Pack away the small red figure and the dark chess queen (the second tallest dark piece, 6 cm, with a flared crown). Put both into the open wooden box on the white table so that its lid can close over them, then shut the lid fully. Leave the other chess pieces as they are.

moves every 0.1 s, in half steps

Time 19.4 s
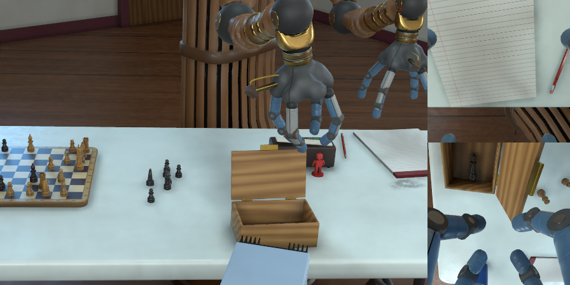C524 R563651603523597512543479588054t500464679i537500679m500537679r463500679e521614691 L640673717500600500435500424195t500610679i610500679m500390679r390500679e616636813

R506486551511490483500e438496503
R507488559512490479500e445502509
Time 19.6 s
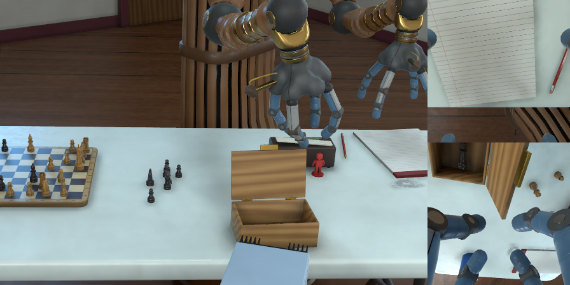C524 R563650608527595516538474589054t500464679i537500679m500537679r463500679e514614692 L640672717500600500435500424195t500610679i610500679m500390679r390500679e616636813

R511502587516484471500e445522530
R515520612521478464500e446536548
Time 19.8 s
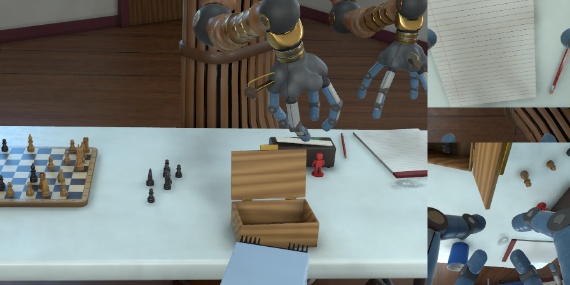C524 R565650617535591523531466589054t500463679i537500679m500537679r463500679e508617696 L640673717500600500435500424195t500610679i610500679m500390679r390500679e616636813

R518538618521476460500e445538556
R520550616521476460500e447530556
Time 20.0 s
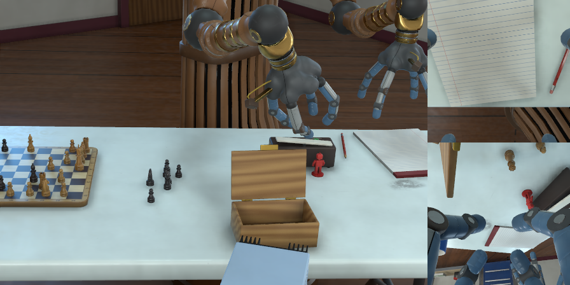C524 R567654630545583532517457589054t500463679i537500679m500537679r463500679e502622703 L640672718500600500435500424195t500610679i610500679m500390679r390500679e617636813

R523562610521476462500e452524550
R525568603519478463500e456518542
